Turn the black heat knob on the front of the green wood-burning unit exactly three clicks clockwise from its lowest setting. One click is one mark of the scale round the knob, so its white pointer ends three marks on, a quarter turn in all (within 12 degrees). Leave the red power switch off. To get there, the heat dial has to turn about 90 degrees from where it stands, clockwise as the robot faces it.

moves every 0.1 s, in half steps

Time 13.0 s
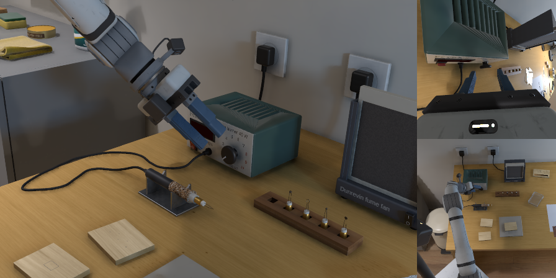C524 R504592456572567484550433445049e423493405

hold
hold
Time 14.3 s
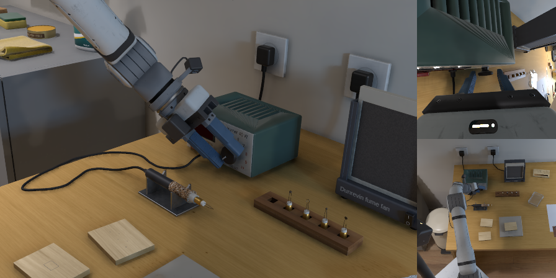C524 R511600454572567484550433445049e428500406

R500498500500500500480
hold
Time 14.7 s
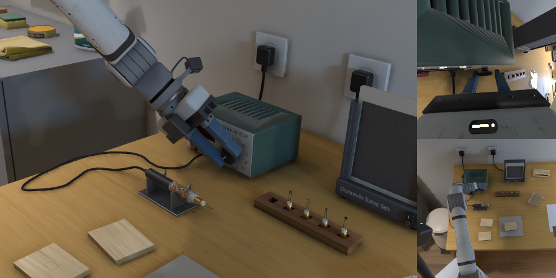C524 R511600454572568484550433445034e428500406

hold
hold
R500496498500500500500
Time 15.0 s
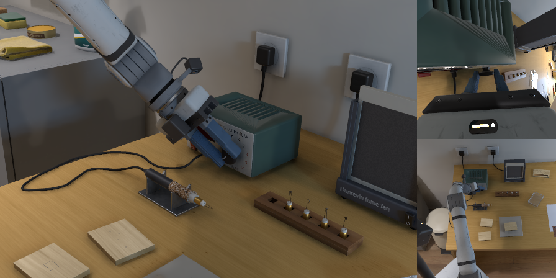C524 R511600454572568484550433445034e428500406

R500498498504500503492
R500498500511500509500
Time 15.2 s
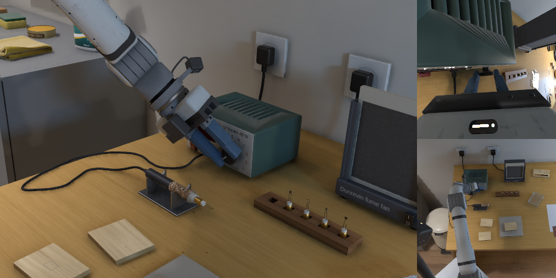C524 R511600454571569486552436444034e429499405

R500498500518500518500
R500498500525500523500
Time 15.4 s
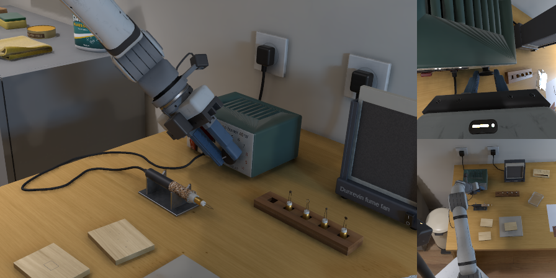C524 R511601454565575491556444439034e430497403

R498498500529500525500
R498498500529500527500
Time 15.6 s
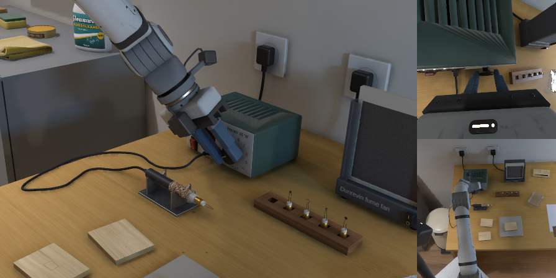C524 R511601455557582500562457434034e431494400

R498498500529500527500
R498498500529500525500
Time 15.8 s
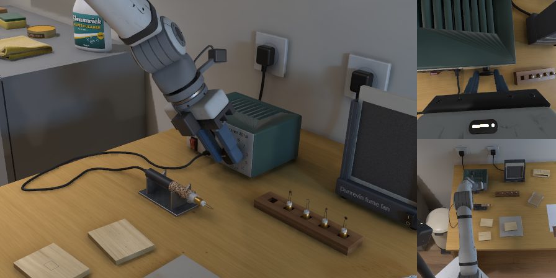C524 R511601455549587509566471430034e433492396

R498498500529502525500
R498498500529502527500
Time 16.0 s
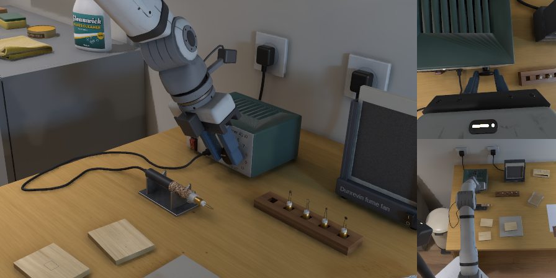C524 R510601455540590519568485428034e435490393

R498498500529502527500
R500498500529502525500
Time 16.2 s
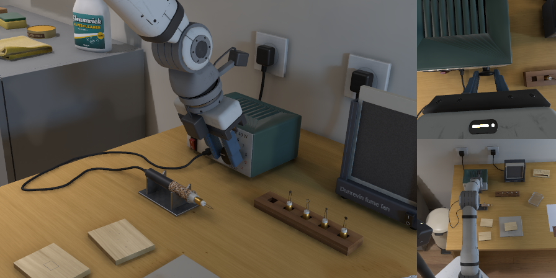C524 R510601455530591529569500427034e438489390

R500498500527502525500
R500498500528502527500
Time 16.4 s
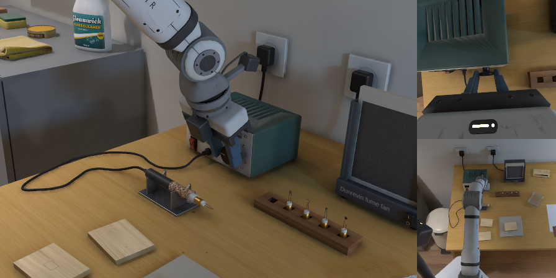C524 R510601456522590538568514428034e441490387

R500498500529502527500
R500498500529502527500
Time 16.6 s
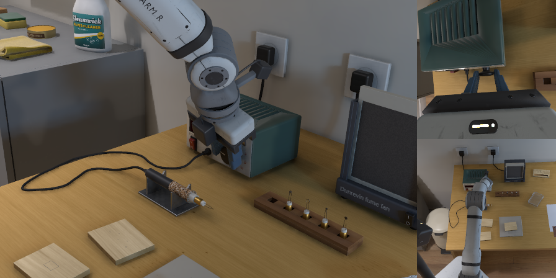C524 R509601456513587548566529431034e444491384

R500498500527502525500
R500498500528502527500
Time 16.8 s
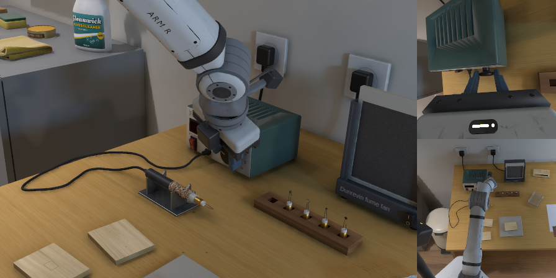C524 R509601456505582557562542434034e447493382

R500498500529502527500
R500498500529502527500
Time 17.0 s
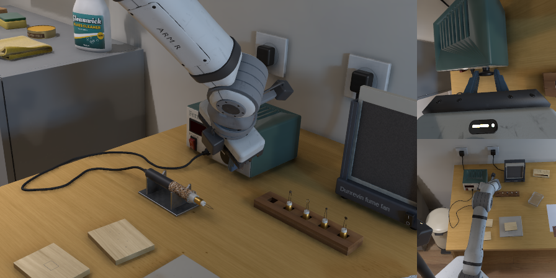C524 R509600457497575566557555440034e450495380

R500498500528502527500
R500498500525502525500
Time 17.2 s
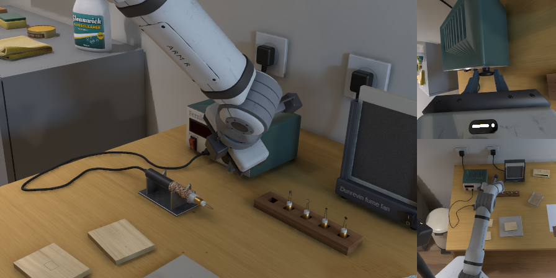C524 R509600457490567573551567446034e453499378

R500498500519502520500
R502498500512502513500
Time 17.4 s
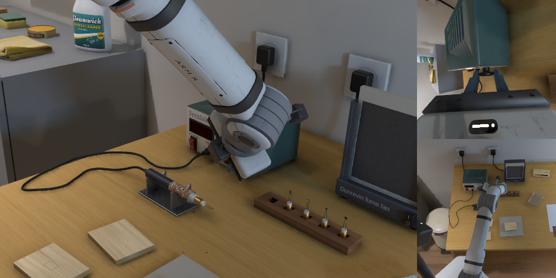C524 R509600457486562577547573450034e456502377

R502498500507502505500
R502498500502502502500
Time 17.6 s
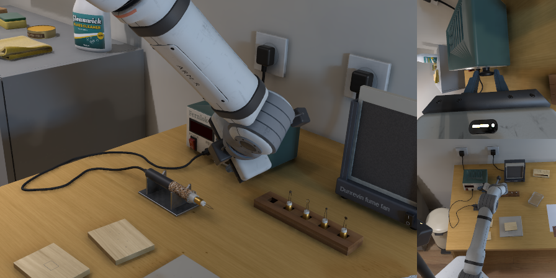C524 R509600457485560578546574452034e457503376

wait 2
R502498500500502500514
R502498500500502500511
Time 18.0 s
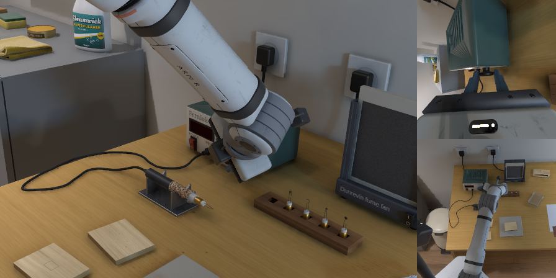C524 R509600457485560578546574451034e457503376

hold
hold
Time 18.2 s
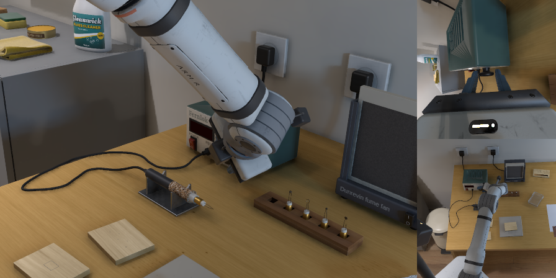C524 R509600457485560578546574451044e457503376

hold
hold
R500496496
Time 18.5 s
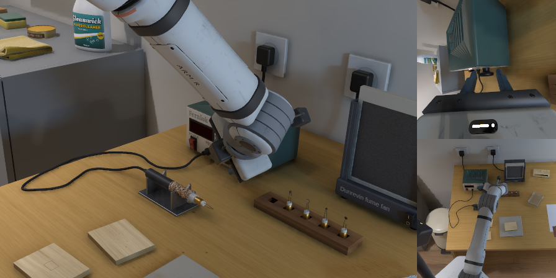C524 R509600457486560578546574451045e457503376

R501492488
R501480476
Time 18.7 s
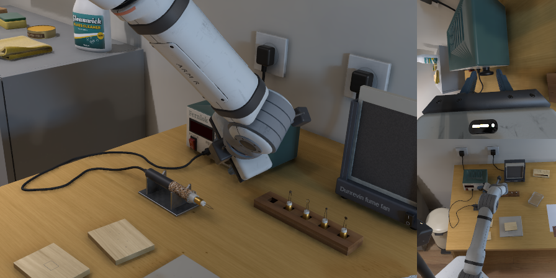C524 R509599456486560578546574451045e456502376

R504466463
R502450453500500500515
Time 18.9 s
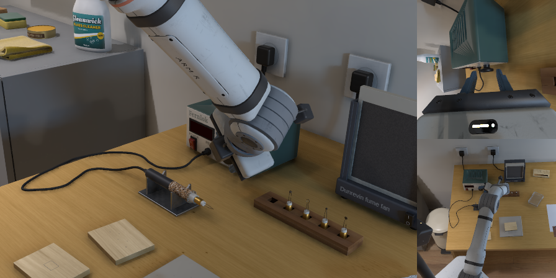C524 R510596452486560579545574451045e456499373

R498438448
R492430451500500502528
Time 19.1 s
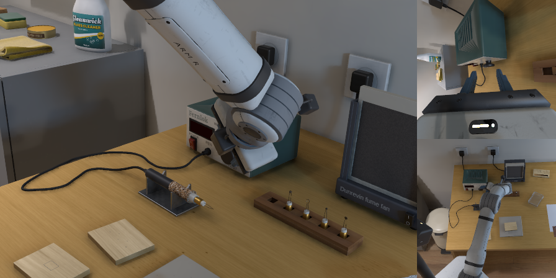C524 R510590447486560579545574451049e455493369

R488428455
R488438465498498500516
